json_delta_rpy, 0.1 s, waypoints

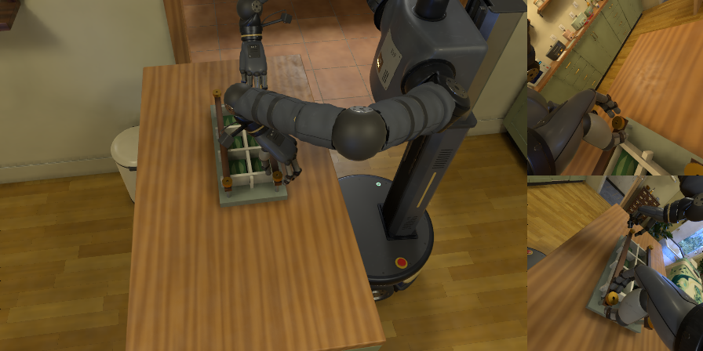R 460 -63 89, 0 0 -100, -4 100 0, 33, tips 15 23 124, 24 71 125, 6 71 125, -10 40 66, -22 39 60. L 436 267 90, 0 0 -100, 86 -50 0, 33, tips 15 -23 124, 24 -71 125, 6 -71 125, -10 -40 66, -22 -39 60. Base. Camera 512 916 930, -4 -61 -79, -100 7 0

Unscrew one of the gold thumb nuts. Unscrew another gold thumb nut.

{"right": {"position": {"x": -0.1, "y": -0.1, "z": 0.3}, "grip": 0.28, "thumb": {"thumb_x": 0.0, "thumb_y": 5.0, "thumb_z": 0.0}, "index": {"index_x": 0.0, "index_y": -5.0, "index_z": 0.0}, "middle": {"middle_x": 0.0, "middle_y": -5.0, "middle_z": 0.0}, "ring": {"ring_x": -0.1, "ring_y": 0.4, "ring_z": 0.2}, "little": {"little_x": 0.6, "little_y": 0.0, "little_z": 0.2}}, "left": {"position": {"x": -0.8, "y": 0.1, "z": 0.1}, "grip": 0.28, "thumb": {"thumb_x": 0.0, "thumb_y": -5.0, "thumb_z": 0.0}, "index": {"index_x": 0.0, "index_y": 5.0, "index_z": 0.0}, "middle": {"middle_x": 0.0, "middle_y": 5.0, "middle_z": 0.0}, "ring": {"ring_x": -0.4, "ring_y": -0.1, "ring_z": 0.2}, "little": {"little_x": 1.0, "little_y": 0.3, "little_z": -0.3}}}
